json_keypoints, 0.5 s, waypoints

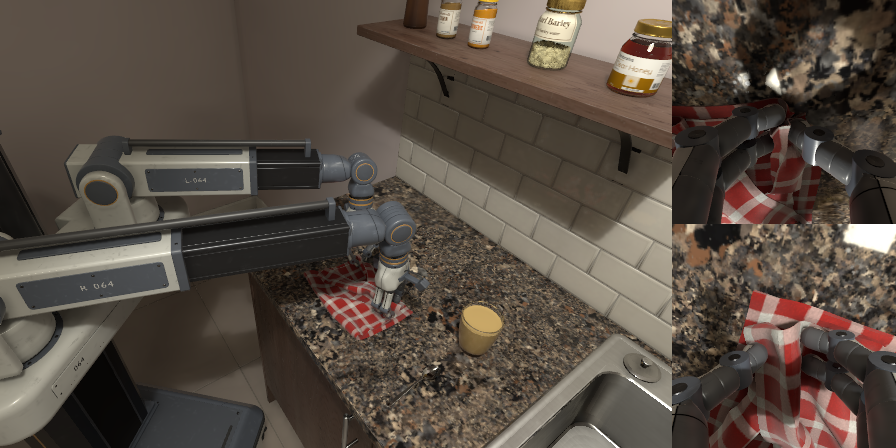R 669 162 26, 8 7 -99, -45 -89 -10, 24, tips 0 -21 145, 12 20 146, -12 20 146. L 574 307 17, 7 -22 -97, 86 51 -5, 1, tips 0 10 144, 12 -7 145, -12 -10 146. Camera 646 -485 744, -14 78 -61, 98 19 2
{"right": {"points": [659.7, 154.0, 145.2, 678.9, 181.8, 28.0, 659.1, 142.7, 23.8], "thumb": [0.0, -21.0, 145.1], "index": [11.5, 20.2, 146.1], "middle": [-11.5, 19.8, 146.3]}, "left": {"points": [565.5, 332.6, 134.4, 582.7, 312.2, 16.9, 564.5, 301.2, 18.1], "thumb": [0.0, 9.8, 143.9], "index": [11.5, -7.3, 144.6], "middle": [-11.5, -9.8, 146.4]}}

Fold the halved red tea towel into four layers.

{"right": {"points": [660.0, 154.1, 145.0, 676.0, 175.8, 27.1, 662.5, 148.9, 24.2], "thumb": [0.0, -13.5, 145.1], "index": [11.5, 14.1, 146.2], "middle": [-11.5, 12.5, 146.4]}, "left": {"points": [565.6, 332.5, 131.0, 584.4, 312.8, 13.5, 562.9, 299.9, 14.9], "thumb": [0.0, 12.1, 144.9], "index": [11.5, -10.9, 146.7], "middle": [-11.5, -9.7, 146.5]}}
